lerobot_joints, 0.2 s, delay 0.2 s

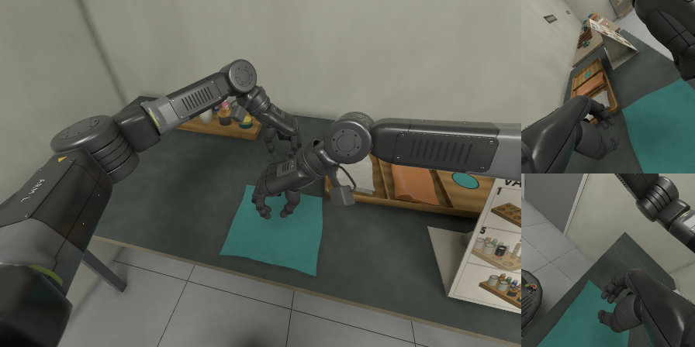R joints 103 21 -104 101 116 -43 -29, 384 67 178, 0 2 -100, -13 99 2, 18, tips 15 30 125, 24 63 125, 6 63 125, -10 40 66, -21 39 60. L joints 84 28 -76 65 107 -71 -50, 574 91 178, 0 -2 -100, -14 99 -2, 20, tips 15 -29 125, 23 -64 126, 7 -65 125, -10 -40 66, -21 -39 60. Torso joints 298. Base. Head 14 43. Camera 91 21 591, 68 18 -71, 25 -97 -1
{"right_j1.pos": 102.8, "right_j2.pos": 21.4, "right_j3.pos": -104.1, "right_j4.pos": 101.1, "right_j5.pos": 115.7, "right_j6.pos": -43.3, "right_j7.pos": -29.1, "right_grip.pos": 19, "right_thumb_x.pos": 14.9, "right_thumb_y.pos": 30.1, "right_thumb_z.pos": 124.7, "right_index_x.pos": 23.6, "right_index_y.pos": 63.3, "right_index_z.pos": 125.2, "right_middle_x.pos": 6.4, "right_middle_y.pos": 63.5, "right_middle_z.pos": 125.3, "right_ring_x.pos": -10.0, "right_ring_y.pos": 39.9, "right_ring_z.pos": 66.3, "right_little_x.pos": -21.5, "right_little_y.pos": 39.4, "right_little_z.pos": 59.7, "left_j1.pos": 84.0, "left_j2.pos": 28.0, "left_j3.pos": -75.5, "left_j4.pos": 65.3, "left_j5.pos": 107.4, "left_j6.pos": -70.6, "left_j7.pos": -49.7, "left_grip.pos": 21, "left_thumb_x.pos": 15.2, "left_thumb_y.pos": -29.4, "left_thumb_z.pos": 124.5, "left_index_x.pos": 23.4, "left_index_y.pos": -63.9, "left_index_z.pos": 125.5, "left_middle_x.pos": 6.6, "left_middle_y.pos": -64.7, "left_middle_z.pos": 125.3, "left_ring_x.pos": -9.9, "left_ring_y.pos": -39.9, "left_ring_z.pos": 66.0, "left_little_x.pos": -21.0, "left_little_y.pos": -39.3, "left_little_z.pos": 59.7, "t1.pos": 298.0, "forward.pos": 0.0, "left.pos": 0.0, "turn_left.pos": 0.0, "pan.pos": 14.3, "tilt.pos": 43.1}

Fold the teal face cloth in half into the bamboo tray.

{"right_j1.pos": 99.7, "right_j2.pos": 19.7, "right_j3.pos": -110.4, "right_j4.pos": 102.1, "right_j5.pos": 108.4, "right_j6.pos": -34.9, "right_j7.pos": -23.3, "right_grip.pos": 48, "right_thumb_x.pos": 14.9, "right_thumb_y.pos": 16.1, "right_thumb_z.pos": 124.7, "right_index_x.pos": 23.6, "right_index_y.pos": 77.3, "right_index_z.pos": 125.2, "right_middle_x.pos": 6.4, "right_middle_y.pos": 77.5, "right_middle_z.pos": 125.3, "right_ring_x.pos": -10.0, "right_ring_y.pos": 39.9, "right_ring_z.pos": 66.4, "right_little_x.pos": -21.2, "right_little_y.pos": 39.6, "right_little_z.pos": 59.1, "left_j1.pos": 78.8, "left_j2.pos": 25.5, "left_j3.pos": -75.8, "left_j4.pos": 62.3, "left_j5.pos": 106.2, "left_j6.pos": -68.1, "left_j7.pos": -56.3, "left_grip.pos": 48, "left_thumb_x.pos": 15.2, "left_thumb_y.pos": -16.4, "left_thumb_z.pos": 124.5, "left_index_x.pos": 23.4, "left_index_y.pos": -78.0, "left_index_z.pos": 125.6, "left_middle_x.pos": 6.6, "left_middle_y.pos": -77.7, "left_middle_z.pos": 125.3, "left_ring_x.pos": -9.9, "left_ring_y.pos": -40.0, "left_ring_z.pos": 65.3, "left_little_x.pos": -20.9, "left_little_y.pos": -39.6, "left_little_z.pos": 59.7, "t1.pos": 297.4, "forward.pos": 0.0, "left.pos": 0.0, "turn_left.pos": 0.0, "pan.pos": 14.1, "tilt.pos": 43.1}
